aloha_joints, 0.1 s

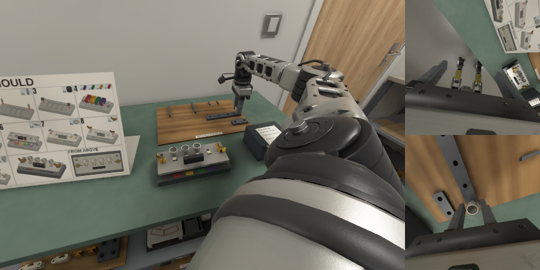R joints 45 85 -45 59 -93 88 -71, 335 -668 39, 0 0 -100, 69 -73 0, 35. L joints 129 15 -102 76 -53 99 -120, 434 41 305, 0 0 -100, 0 -100 0, 110. Torso joints 382. Base. Head -53 40. Camera 91 -68 405, 46 -62 -64, -80 -60 0
[2.257, 0.256, -1.775, 1.324, -0.926, 1.720, -2.092, 1.00, 0.791, 1.479, -0.787, 1.023, -1.630, 1.544, -1.238, 0.32, 0.382, 0.000, 0.000, 0.000, -0.932, 0.694]

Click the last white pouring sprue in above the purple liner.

[2.257, 0.256, -1.775, 1.324, -0.926, 1.720, -2.092, 1.00, 0.789, 1.483, -0.787, 1.028, -1.626, 1.543, -1.235, 0.32, 0.382, 0.000, 0.000, 0.000, -0.932, 0.694]
